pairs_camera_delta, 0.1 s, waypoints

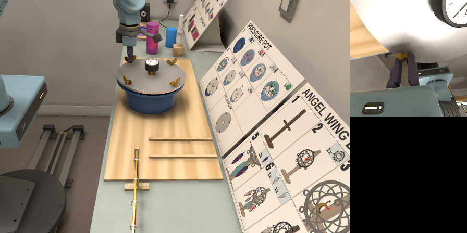R -153 -199 919, -8 79 60, 5 61 -79, 14. Base. Camera 549, 8 -79 -60

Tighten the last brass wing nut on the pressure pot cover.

position x=-2 y=+0 z=+0 rotation rx=-1.2 ry=+11.8 rz=+9.0 grip=-14 | base forward=+0 left=+0 turn_left=+0.0
